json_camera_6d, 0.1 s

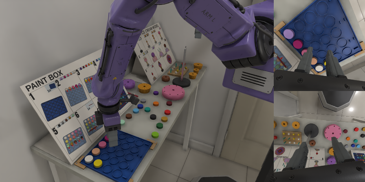R 292 -274 961, 0 87 50, -23 49 -84, 60. L -85 163 691, 0 87 50, 29 48 -83, 34. Base. Camera 1335, 0 -87 -50
{"right": {"position": [0.292, -0.274, 0.961], "rotation": [0.973, 0.116, -0.202, -0.232, 0.488, -0.842], "gripper": 0.060}, "left": {"position": [-0.085, 0.163, 0.691], "rotation": [0.958, -0.147, 0.247, 0.287, 0.478, -0.830], "gripper": 0.034}, "base": [0.000, 0.000, 0.000]}

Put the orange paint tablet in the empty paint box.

{"right": {"position": [0.292, -0.274, 0.962], "rotation": [0.973, 0.116, -0.201, -0.232, 0.487, -0.842], "gripper": 0.060}, "left": {"position": [-0.060, 0.142, 0.727], "rotation": [0.958, -0.149, 0.245, 0.287, 0.481, -0.829], "gripper": 0.034}, "base": [0.000, 0.000, 0.000]}
